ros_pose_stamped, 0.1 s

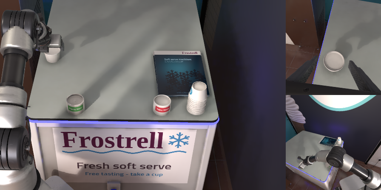R 571 559 77, 47 48 -74, 71 -70 0, 96. Camera -323 -786 1269, 55 49 -68, 69 -72 4
pose: {position: {x: 0.5705, y: 0.5587, z: 0.0770}, orientation: {x: -0.861, y: -0.360, z: -0.331, w: 0.139}}
gripper: {position: 0.0960}

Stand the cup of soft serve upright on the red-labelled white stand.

pose: {position: {x: 0.5876, y: 0.5741, z: 0.0510}, orientation: {x: -0.861, y: -0.359, z: -0.332, w: 0.139}}
